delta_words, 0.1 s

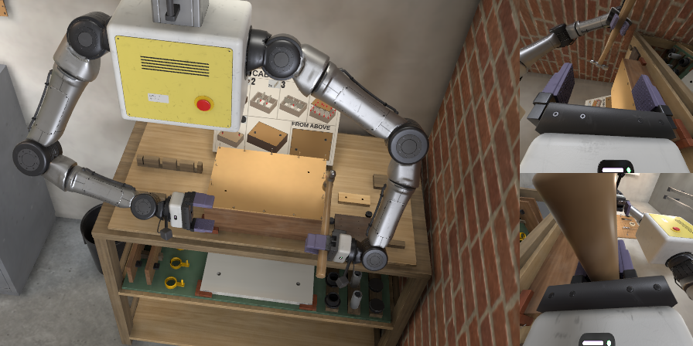R 204 1232 908, -99 -4 13, 0 -95 -31, 31. L -74 1186 960, 99 0 -12, 0 100 0, 94. Base. Camera 1416, 4 73 69, 100 -5 0

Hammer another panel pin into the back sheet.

R right 5 up 113 away 31 tipaway 24 cw 3 tipleft 8 close 30 L right 2 tipaway 0 B500500500
